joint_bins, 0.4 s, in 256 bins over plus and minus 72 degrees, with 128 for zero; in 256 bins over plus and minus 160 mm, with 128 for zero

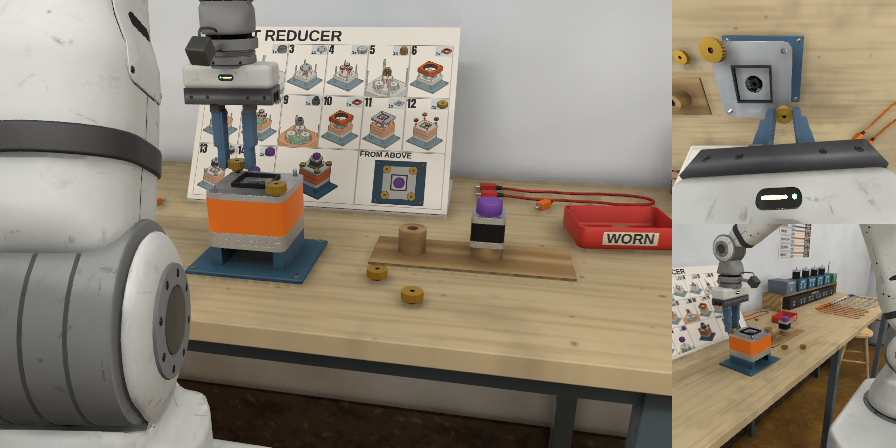R joints -10 18 106 0 56 5, 539 88 121, 0 0 -100, -9 100 0, 23. Torso joints 405. Base. Camera -222 -220 334, 91 21 -35, 22 -97 -1

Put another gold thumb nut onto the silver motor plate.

128 128 128 129 128 206 43 128 128 128 128
